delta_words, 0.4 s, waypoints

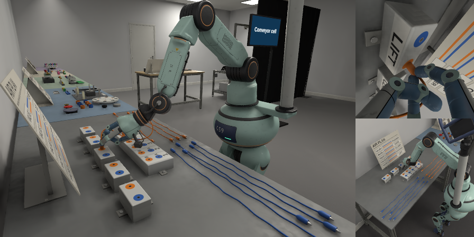R -265 317 710, -82 56 -13, -52 -82 -22, 16, tips 0 28 102, 7 5 143, -11 4 143. Base. Camera 390, 0 30 95, 100 -1 0

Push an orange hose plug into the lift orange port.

R left 2 down 2 tipright 1 open 4t500500501i481491486m522491486 B500500500
